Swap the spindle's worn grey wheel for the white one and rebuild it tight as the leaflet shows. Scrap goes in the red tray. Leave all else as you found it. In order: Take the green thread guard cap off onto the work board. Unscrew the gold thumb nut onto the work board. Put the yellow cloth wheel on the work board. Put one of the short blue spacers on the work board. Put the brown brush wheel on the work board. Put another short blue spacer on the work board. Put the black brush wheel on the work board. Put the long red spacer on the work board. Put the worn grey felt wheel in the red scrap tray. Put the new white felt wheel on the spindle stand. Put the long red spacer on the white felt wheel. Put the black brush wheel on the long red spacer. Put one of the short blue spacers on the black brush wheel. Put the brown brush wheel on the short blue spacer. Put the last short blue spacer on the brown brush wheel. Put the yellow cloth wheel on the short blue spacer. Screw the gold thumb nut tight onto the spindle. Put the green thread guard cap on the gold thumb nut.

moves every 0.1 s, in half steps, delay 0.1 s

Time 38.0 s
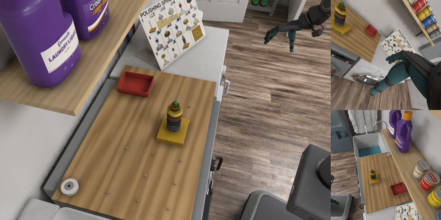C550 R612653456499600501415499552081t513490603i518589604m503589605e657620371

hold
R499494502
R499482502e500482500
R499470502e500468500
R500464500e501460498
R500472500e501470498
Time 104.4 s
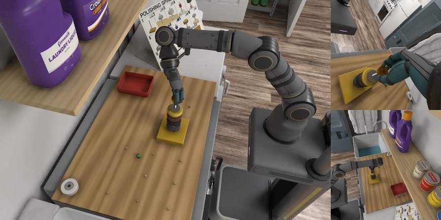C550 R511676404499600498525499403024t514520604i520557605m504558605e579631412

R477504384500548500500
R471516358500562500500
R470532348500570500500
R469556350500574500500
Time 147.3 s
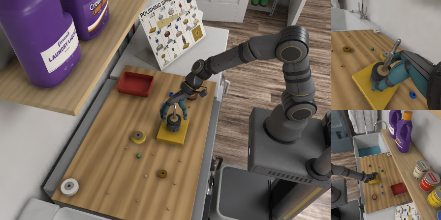C550 R513707407503591458400499491070t513498605i520581606m505580606e595619408

Rt500511500i500490500m500489500
Rt500510500i500490500m500494500
Rt500503500i500502500m500499500
Rt500503500m500501500
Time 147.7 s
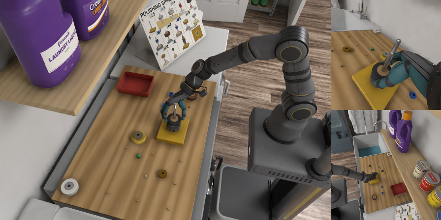C550 R513707407503591458400499491053t513508605i520573606m505573606e595619408

Rt500503500i500498500m500497499
Rt500510499i500493500m500493499
R499496502t500515498i500490499m500490498
R500482500
R500460500t501516498i499491499m500489498
R500428500i499492500
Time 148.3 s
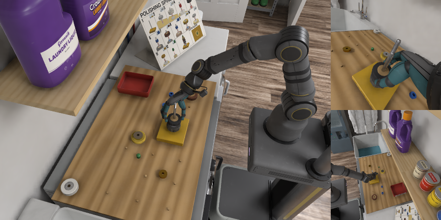C550 R513707407503591458400499491050t513510605i520572605m505572605e595619408

R499400502
R500378500
R502372501
R502386501
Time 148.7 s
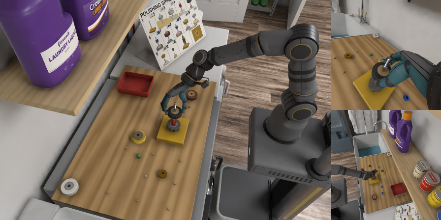C550 R513693407503591458400499491050t513509605i520572605m505571605e602616407

R502410501
R499442502
R499470502
hold
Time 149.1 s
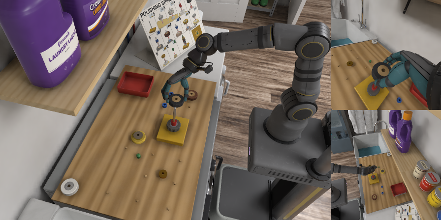C550 R513678407503591458400499491050t513509605i520572605m505571605e608614406

hold
hold
hold
R494484506
R487472511
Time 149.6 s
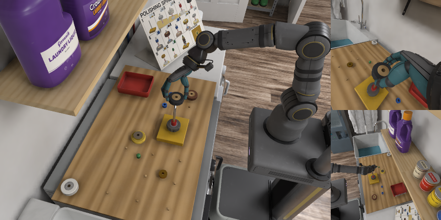C550 R513676407503591458400499491050t513509605i520572605m505571605e608614406

R470468522501502498500
R453478536501504498500
R428494556503506499500
R410512571503508499500
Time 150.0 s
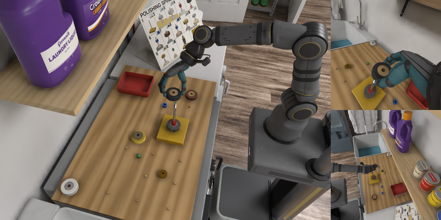C550 R509672410503591459400500492050t513509605i520572605m505571605e605615407

R398536581503510499500
R398562581503512499500
R407592572503510499500
R422616562
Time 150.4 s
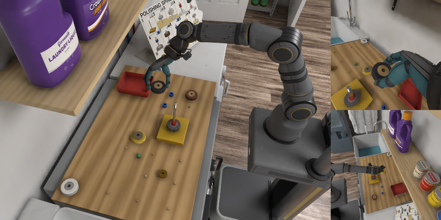C550 R495676421502592460400501496050t513509605i520572605m505571605e589622411

R441634545502504501500
R458644531
R473648519e451560519
R485648510
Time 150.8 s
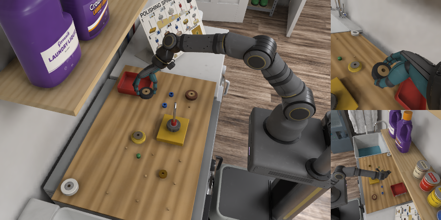C550 R484696429502592461400502499050t513509605i520572605m505571605e576634416

R494636506
R500616504
R503586504
R503560504
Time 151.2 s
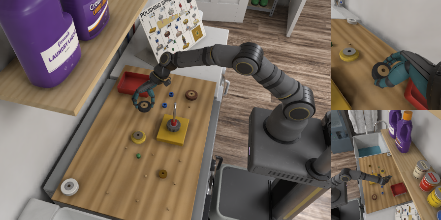C550 R482717431501592461400501499050t513509605i520572605m505571605e570643419

hold
hold
hold
hold
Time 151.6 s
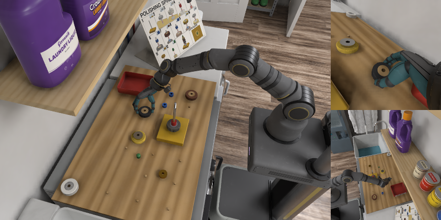C550 R482725431501592461400501499050t513509605i520572605m506571605e569645420

R500504500500498500500t501508500i499496500m500495500
R499502502t499500500i499500500m499500500
R499500502500496500500t500499500i500501500m500501500
R501494503t500499500i500502500m500502500
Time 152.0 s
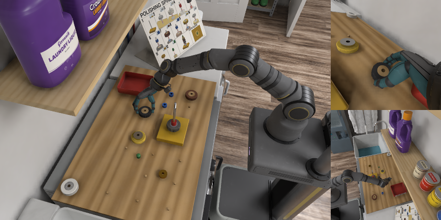C550 R482725431501592461400500499052t513507605i520572605m506571605e569646421

R501478503t500499500i500503500m500503500
R501456503500498500500t500498500i500503500m500504500
R503422499t500491500i500508500m500508500
R508390498i500506500
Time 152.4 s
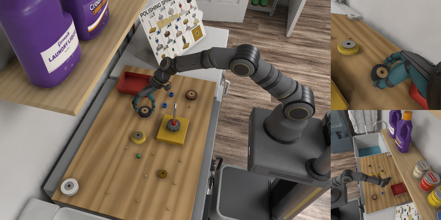C550 R482721431501592461400500497057t513505605i520575605m506575605e569645420

R516362488
R527348481
R543348467
R559358455498498499500
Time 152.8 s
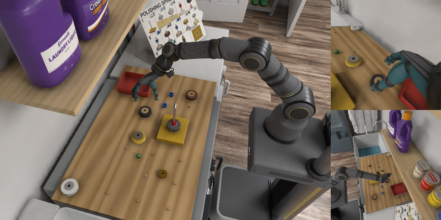C550 R484700429501592461400500497071t513497605i520581606m506581605e575636417

R580378439496496498500
R597400428496492500500
R609430419496492500500
R609454419496492500500
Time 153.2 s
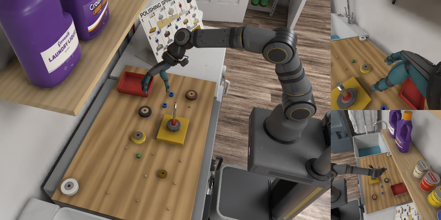C550 R497681420501592460400500495071t513497605i520581605m506581605e588623411

R593476430496492500500
R573488447
R545496468
R523498483
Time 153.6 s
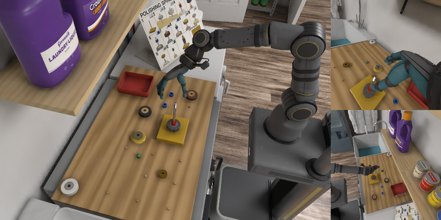C550 R511677409502591458400499492071t513497605i520581605m506581605e605615407

R508500493
hold
hold
hold
R499516502t500502500i500498500m500496501
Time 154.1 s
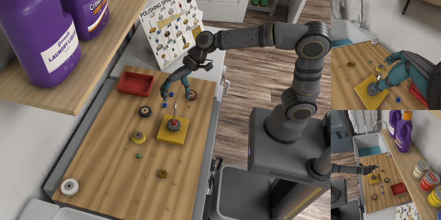C550 R513677407503591458400499491071t513497605i520581605m506581605e608614407

R498536499t500508500i500492500m500491501
R498566499t500511500i500489500m500488500
R498590499t499510500i500489500m500490500
R500612500t499504500i500496500m500495500
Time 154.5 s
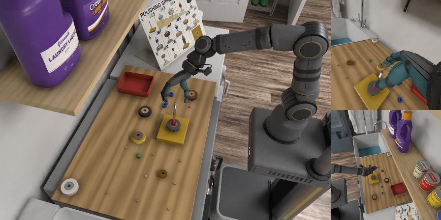C550 R513683407503591458400499491054t513505605i520572606m506571605e606615407

R500624500t500503500i500497500m500497500
R502622501t500503500i500498500e445522504
R502610501
R502586501t500500499m500499500
